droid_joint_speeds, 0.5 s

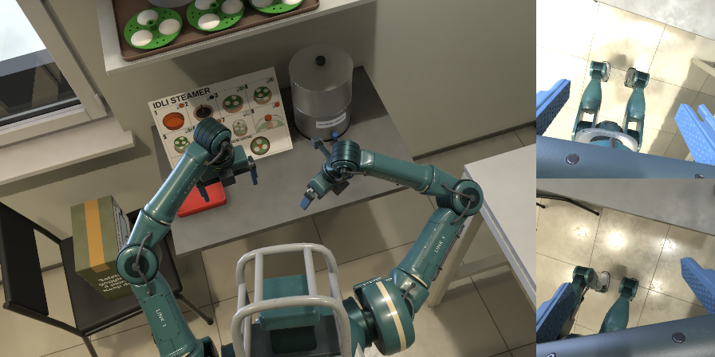R joints 113 58 -75 114 -68 97 -141, 393 -199 323, 22 22 -95, 42 -90 -11, 110. L joints 132 7 -88 61 -54 115 -118, 416 19 448, 0 0 -100, 0 -100 0, 110. Torso joints 354. Base. Camera -247 32 1491, 53 -9 -84, -33 -94 -11

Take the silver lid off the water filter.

[0.08, -0.06, -0.08, 0.01, -0.03, 0.00, 0.01, 0.00, 0.00, 0.00, 0.00, 0.01, 0.00, 0.00, 0.00, 0.00, 0.002, 0.000, 0.000, 0.000]
